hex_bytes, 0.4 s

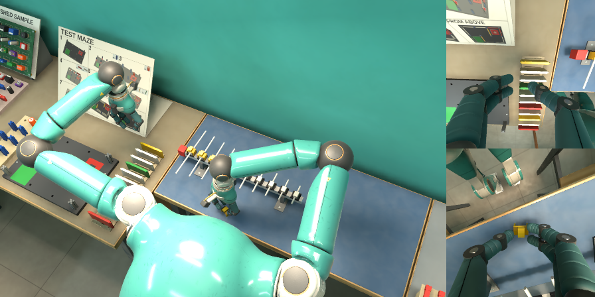R -59 1223 625, -1 100 0, -68 0 73, 21, tips 0 -20 146, 12 18 147, -12 18 146. L -365 1094 871, 0 100 0, 88 0 -48, 24, tips 0 21 146, 12 -20 147, -12 -20 147. Base. Camera 1262, -4 82 57, 100 5 0

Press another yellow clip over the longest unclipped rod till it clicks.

7FF80181C800800800F4B80082B8058007D78048007C6800800800800800800800D00800800800800800800800800800800800800
